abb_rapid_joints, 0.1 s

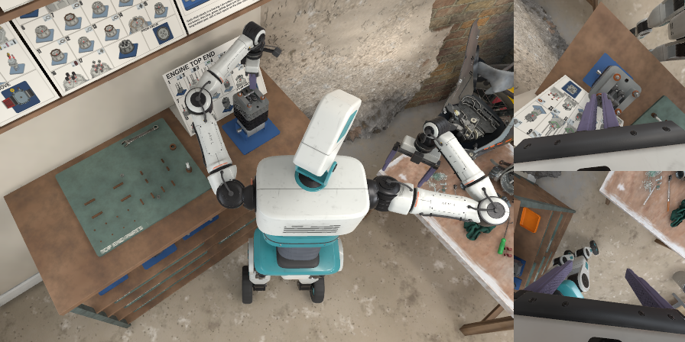R joints 73 109 -56 135 -63 105 -119, 196 -388 179, -18 10 -98, -50 -87 0, 128. L joints 111 23 -93 64 -75 103 -55, 554 169 266, 0 0 -100, -99 10 0, 12. Torso joints 402. Base. Camera -430 190 1465, 45 -2 -89, -1 -100 2
T_ROB_R: MoveAbsJ [73.2,108.7,-56.3,134.7,-63.2,104.6,-119.1], vmax, fine, tool0;
T_ROB_R: g_MoveTo 128.0;
T_ROB_L: MoveAbsJ [111.3,23.5,-93.5,63.5,-74.7,103.2,-54.6], vmax, fine, tool0;
T_ROB_L: g_MoveTo 12.2;
Set_torso [402.5];
Set_base [0.0,0.0,0.0];

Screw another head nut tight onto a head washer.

T_ROB_L: MoveAbsJ [110.2,23.7,-91.5,63.9,-76.2,104.0,-78.2], vmax, fine, tool0;
T_ROB_L: g_MoveTo 0.3;
